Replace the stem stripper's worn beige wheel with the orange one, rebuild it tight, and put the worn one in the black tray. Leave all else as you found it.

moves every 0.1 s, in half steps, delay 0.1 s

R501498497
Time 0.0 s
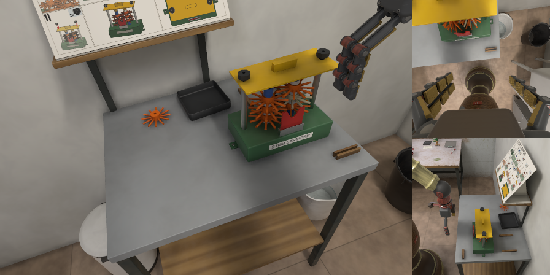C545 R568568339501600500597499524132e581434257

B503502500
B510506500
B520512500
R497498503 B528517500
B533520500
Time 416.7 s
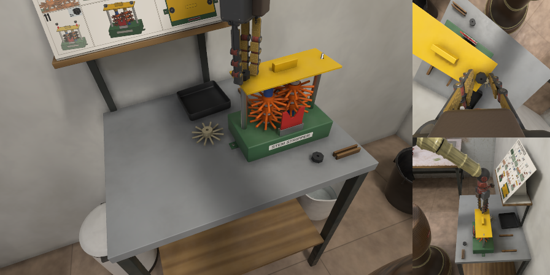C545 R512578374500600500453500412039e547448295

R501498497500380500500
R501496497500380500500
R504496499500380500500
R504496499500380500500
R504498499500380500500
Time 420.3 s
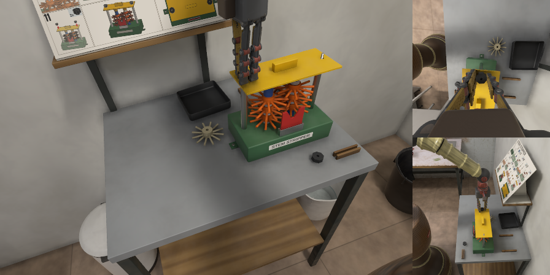C545 R513578376500600501467499594027e547448295

R503498497500622500500
R501498497500622500500
R501498497500622500500
R501498497500622500500
R501498497500622500500
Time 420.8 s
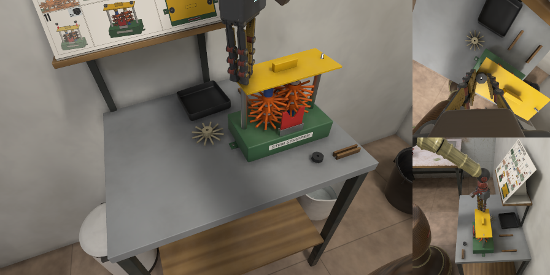C545 R514578376501600500568499573027e547448295

R503498497500622500500
R503498497500622500500
R501498497500622500500
R501498497500622500500
R501498497500618500500
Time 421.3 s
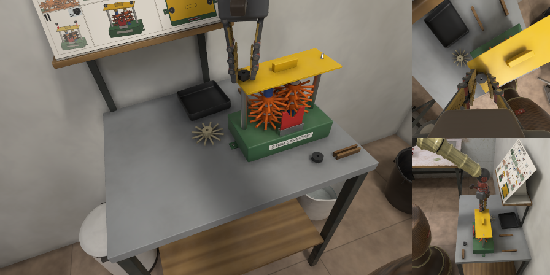C545 R513578375500600500597500474027e547448295

R501498497500602500500
R503498497500586500500
R503498497500576500500
R503498497500574500500
R501498497500574500500
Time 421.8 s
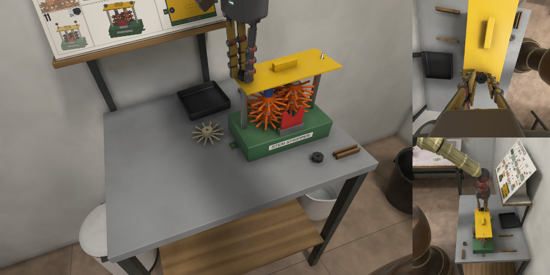C545 R513578374500600499543499410027e547448295

R501498497500576500500
R501498497500578500500
R502498499501574502500
R502498499501548502500
R502498499500522500500
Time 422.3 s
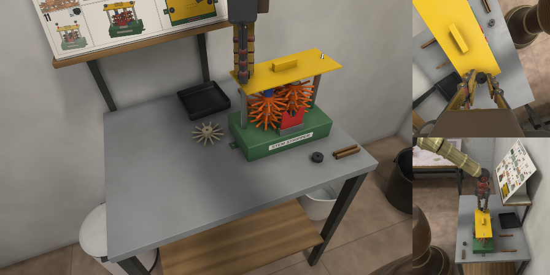C545 R512578374500600500482500402027e547448295

R502498499500510500500
hold
R504498499501506502518
hold
hold
hold
